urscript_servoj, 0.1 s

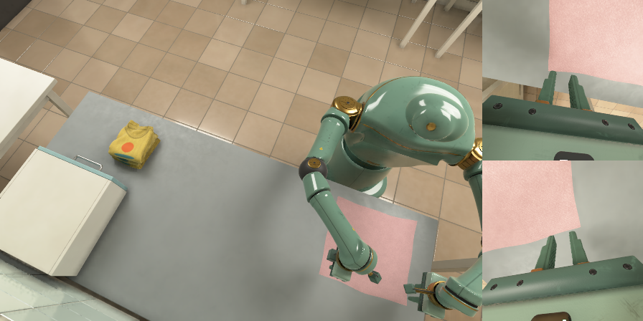R joints 125 13 -80 55 -138 132 85, 701 -114 87, 3 1 -100, 100 0 3, 24. L joints 120 17 -70 61 138 -143 8, 695 143 82, 3 0 -100, -100 2 -3, 23. Torso joints 77. Base. Camera 850 -365 1060, -35 -17 -92, -38 92 -2
servoj([2.1891, 0.2287, -1.3894, 0.9655, -2.4039, 2.3047, 1.4834]) # right
rq_move(199) # right
servoj([2.0913, 0.3008, -1.2157, 1.0681, 2.4095, -2.4876, 0.1412]) # left
rq_move(201) # left
set_torso([0.077])
set_base([0.000, 0.000, 0.0000])

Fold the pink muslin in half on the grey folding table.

servoj([2.1697, 0.1817, -1.3983, 0.8675, -2.4028, 2.2717, 1.4500]) # right
rq_move(192) # right
servoj([2.0631, 0.2677, -1.1940, 1.0052, 2.3530, -2.4746, 0.0912]) # left
